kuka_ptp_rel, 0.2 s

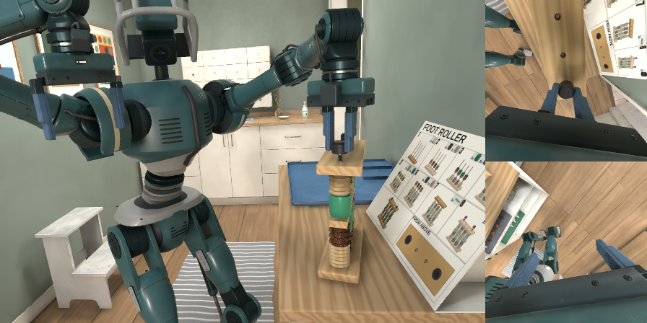R joints 17 119 20 123 -45 102 -141, 259 -326 345, 0 0 -100, 0 -100 0, 110. L joints 111 -2 -99 42 -69 99 134, 566 8 275, 0 0 -100, 100 0 0, 28. Torso joints 406. Base. Camera 841 -560 408, -66 71 -25, 74 67 -7

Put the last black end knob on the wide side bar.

L: PTP_REL {A1 -0.06, A2 0.13, A3 -0.03, A4 0.20, A5 -0.03, A6 -0.10, A7 0.05}
L: GRIP(0.4)
